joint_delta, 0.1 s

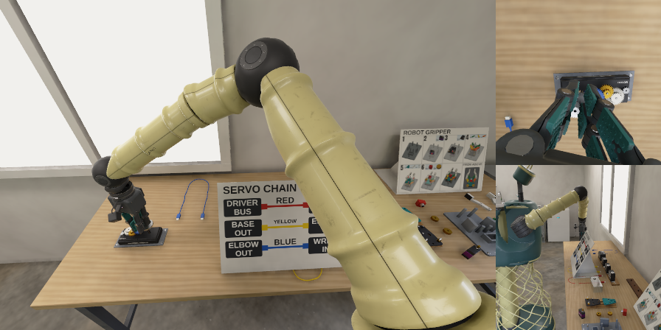R joints 120 -12 57 91 125 57 105, 596 313 922, -1 -2 -100, 37 93 -2, 11. Torso joints 630. Base. Head -6 37. Camera 137 -9 1493, 80 -8 -60, -10 -99 0

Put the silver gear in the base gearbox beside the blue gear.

R496497497498498497501496 B500500500 E501500
